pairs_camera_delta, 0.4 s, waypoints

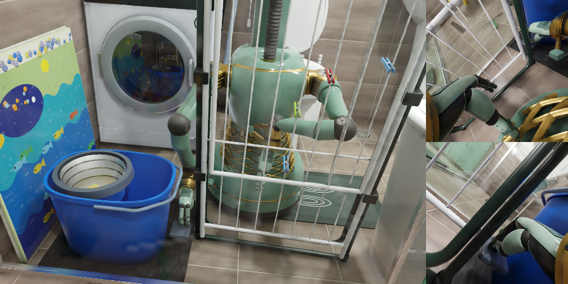R -90 273 1149, -3 100 8, -16 7 -98, 0, tips 11 45 100, 17 35 102, 3 39 104. L 163 120 1187, -8 65 76, 18 -74 65, 81, tips 13 10 103, 18 -89 104, 3 -89 105. Camera 895, 5 -88 -48

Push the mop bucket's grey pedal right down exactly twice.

R: position x=+0 y=+8 z=+5 rotation rx=+0.2 ry=+0.0 rz=+0.0 thumb thumb_x=+6 thumb_y=+24 thumb_z=-17 index index_x=-2 index_y=-18 index_z=-12 middle middle_x=+2 middle_y=-10 middle_z=-6 | L: position x=+0 y=+0 z=+0 rotation rx=+0.1 ry=+0.0 rz=+0.0
